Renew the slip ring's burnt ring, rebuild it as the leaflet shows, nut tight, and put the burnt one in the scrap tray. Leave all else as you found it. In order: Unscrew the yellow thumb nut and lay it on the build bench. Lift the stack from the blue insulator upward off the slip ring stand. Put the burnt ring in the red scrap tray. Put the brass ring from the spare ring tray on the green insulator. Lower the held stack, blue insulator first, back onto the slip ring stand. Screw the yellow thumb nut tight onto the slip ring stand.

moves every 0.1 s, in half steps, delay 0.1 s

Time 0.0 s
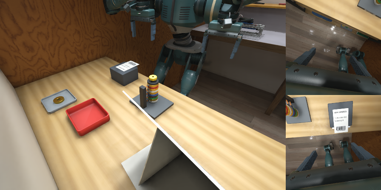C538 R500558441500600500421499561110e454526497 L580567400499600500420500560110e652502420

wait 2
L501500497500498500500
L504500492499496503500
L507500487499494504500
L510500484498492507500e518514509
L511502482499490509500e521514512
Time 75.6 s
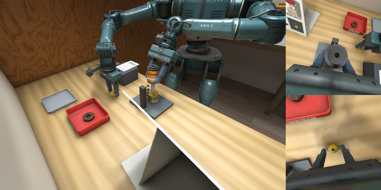C538 R462609391500600500431499572048e459541465 L507580374458581460431499572048e602533372

hold
hold
hold
R500500500500500500460 L499508502
R500500500500500500460 L499520502
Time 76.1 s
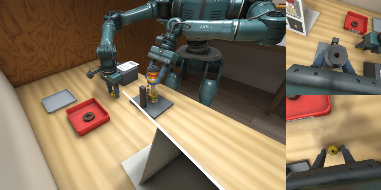C538 R461611391499600500431499572047e459542465 L507582374458581460431499572048e602534372

R500500500500500500460 L499534502500500500500
R502500501500500500462 L499538502
L499536502e495514504
L500530503
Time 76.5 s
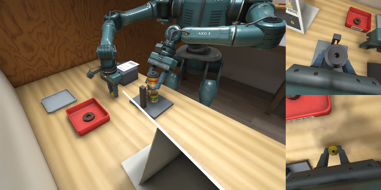C538 R462611391499600500430499572029e459542465 L507590374458582460430499572048e601538373

L500524503
R500498500 L500520503
R500486500 L500516503
R500472500 L500512503
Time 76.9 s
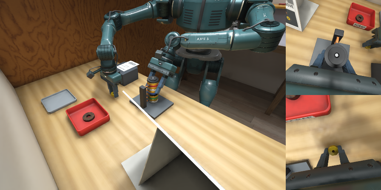C538 R462610391500600501430499572029e459541465 L507594374458581460430499572048e601540373

R499452502 L500506503
R499438502
R500444500
R500462500
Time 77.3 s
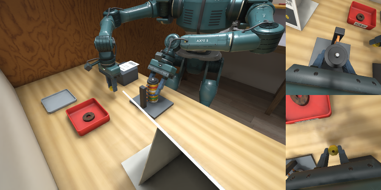C538 R461600391499600500431500572029e458538466 L507595374458581460430499572048e601541373

R500482500
hold
hold
hold
L499502502500500500514
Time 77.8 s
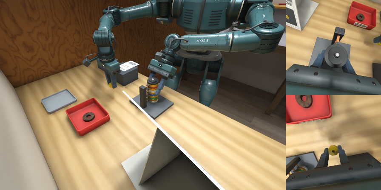C538 R461597391500600500431499572029e458536466 L507595374458581460430499572048e601541373

L499502502500500500512
hold
hold
L503498500
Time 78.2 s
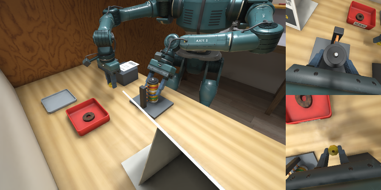C538 R461597391500600500431499572029e458536466 L507595374458581460431499572060e601541374

L503490500
R500498500 L501474498
R507490498500496500500 L501452498
R516480495500492500500 L503432500e502458494
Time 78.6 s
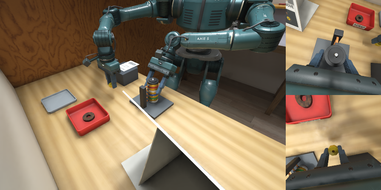C538 R462596391500600500430499571029e458536466 L507590374458581460430499572060e601539373

R533460489500482500500 L502418501
R548442485500474500500 L503416500
R557430482500468500500 L514422488
R560430482500466500500 L530434472
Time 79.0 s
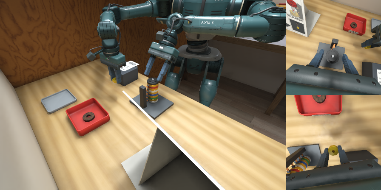C538 R469587389499600500421499561029e459534464 L508575374458581460431499572060e602531372

R561438480500464500500 L551460450
R562450479501464498500 L566484437e576492476
R562464479503464500500 L575498428e588496478
R560474479502464501500 L576500426
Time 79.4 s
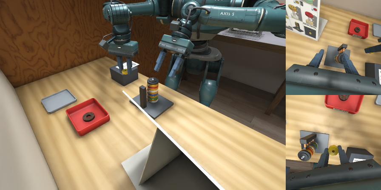C538 R482575384500600500408499539029e461529458 L519568363458581460431499572060e613527368

R560484479500464500500 L574502425
R560492479498464499500 L574504425
R562494479498466499500 L574502425
R562496479500466500500 L574502425
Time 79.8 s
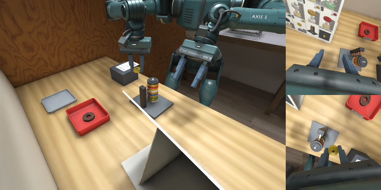C538 R496572380499600500401499510029e467526448 L537569346458581460431499572060e635529366

R562504479500466500500 L568498431
R557514480500466500500 L560498442e554496504
R541520488500474500500 L544498460
R525520493500486500500 L528500476
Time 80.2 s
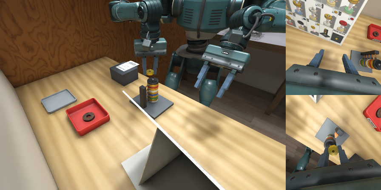C538 R508574376499600500401499487029e472527442 L549568333458581460431499572060e646529367

R510512497498494499500 L514500488
L504500495
R500500500
hold
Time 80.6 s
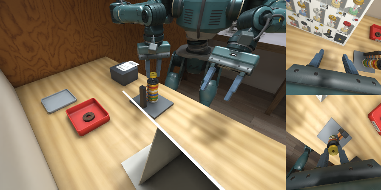C538 R509576375499600499401499485029e473528441 L551568332458581460431499572060e648529367

R500502500
R499506502
R498510503
R499512504
R499512502
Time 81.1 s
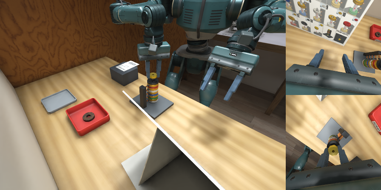C538 R509577376499600500401499485029e473529441 L551568332458581460430499572060e648529367

R500508500
R500504500502500501500
hold
hold
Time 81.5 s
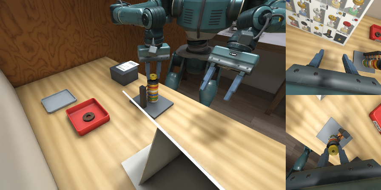C538 R509578376499600500401499485029e473529441 L551568332458581460430499572060e648529367

R500504500500526500500
R500504500500556500500
R500504500500584500500
R500504500500602500500
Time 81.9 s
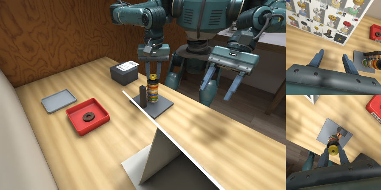C538 R509578376499600500402499519029e473529441 L551568332458581460430499572060e648529367

R500504500501610498500
R500504500501610498500
R500504500500610500500
R500504500500612500500
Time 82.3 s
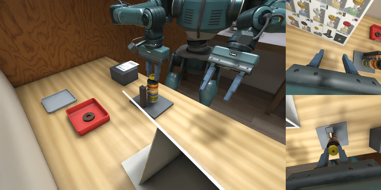C538 R509578376499600500443499582029e473530441 L551568332458581460430499572060e648529367

R500504500500612500500
R500504500500610500500
R500504500500612500500
R500504500500612500500e497496500
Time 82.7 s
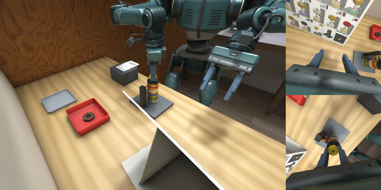C538 R509578375500600501509499600029e473530441 L551568332458581460430499572060e648529367

R499504502500612500500
R499504502500610500500
R499504502500610500500
R499504502500612500500
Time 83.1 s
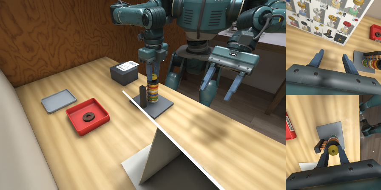C538 R509578375500600501577499564029e473529441 L551568332458581460430499572060e648529367

R500504500500612500500
R500504500500612500500
R500504500500612500500
R500504500500612500500
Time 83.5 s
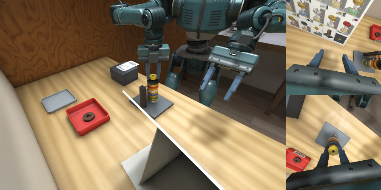C538 R508578375501600500599499490029e473530441 L551568332458581460430499572060e648529367

R499504502500610500500
R499504502500610500500
R499504502500612500500
R500502500500612500500
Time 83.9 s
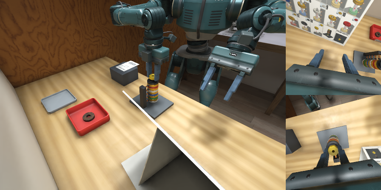C538 R508578376501600499563499422029e473530441 L551568332458581460430499572060e648529367

R500502500500612500500
R500502500500610500500
R499502502500610500500
R499502502500608500500
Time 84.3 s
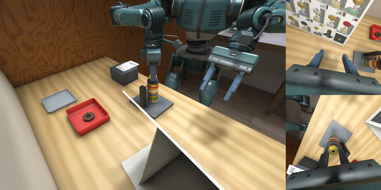C538 R509578376500600499489499401029e473531441 L551568332458581460430499572060e648529367

R499502502502594501500
R500502500502574501500
R500502500500542500500
hold
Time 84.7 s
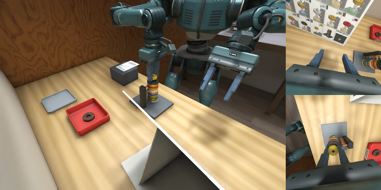C538 R509578376500600499434499425029e473531441 L551568332458581460430499572060e648529367

hold
hold
R500502500500500500514
R500502500500500500510
hold
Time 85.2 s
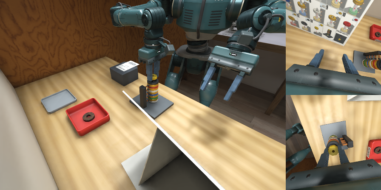C538 R509578376500600499431499427033e473531441 L551568332458581460430499572060e648529367

hold
R500500500500484500500
R500500500500456500500e500490500 Le501500498
R500500500500428500500
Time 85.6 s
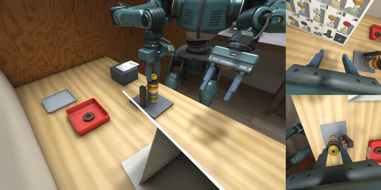C538 R509579376500600499438499422039e473531441 L551568332458581460430499572060e648529367

R500498500500404500500
R499500502500390500500
R500500500500384500500
R500500500500384500500
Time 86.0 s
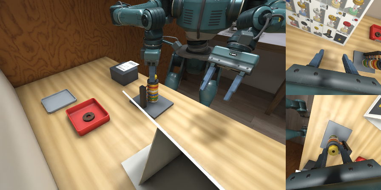C538 R509579376500600499492499400039e473530441 L551568332458581460430499572060e648529367

R500500500500384500500
R500500500500384500500
R500498500500384500500
R500498500500386500500
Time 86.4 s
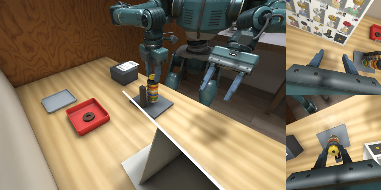C538 R508579376501600500569499427039e473530441 L551568332458581460430499572060e648529367

R500500500500386500500
R500500500500384500500
R500500500498384499500
R500500500498384499500
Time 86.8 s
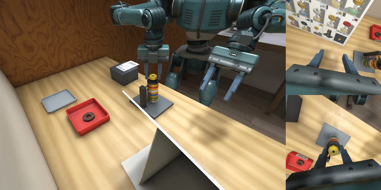C538 R508578376501600501600499501039e473530441 L551568332458581460430499572060e648529367

R500500500500386500500
R500500500500386500500
R500498500500384500500
R500500500500384500500
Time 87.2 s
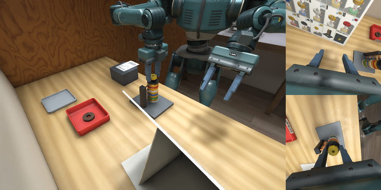C538 R509578375501600501567499574039e473530441 L551568332458581460430499572060e648529367

R500500500500386500500
R500500500500386500500
R500500500500384500500
R500500500500384500500
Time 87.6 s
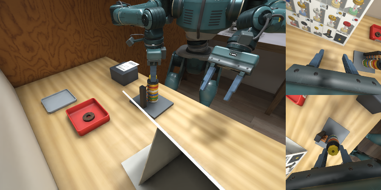C538 R509578376500600501480499598039e473530441 L551568332458581460430499572060e648529367

R500500500500384500500
R500500500500384500500
R500500500500386500500
R500500500500394500500
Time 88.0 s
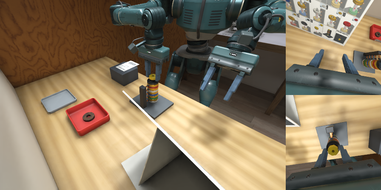C538 R509578376499600500414499551039e473530441 L551568332458581460430499572060e648529367

R500500500500410500500
R500500500500438500500
R500500500500472500500
hold
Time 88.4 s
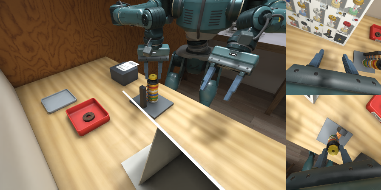C538 R509578376499600500400499497039e472530441 L551568332458581460430499572060e648529367

hold
R498500499500500500461
hold
R500500500
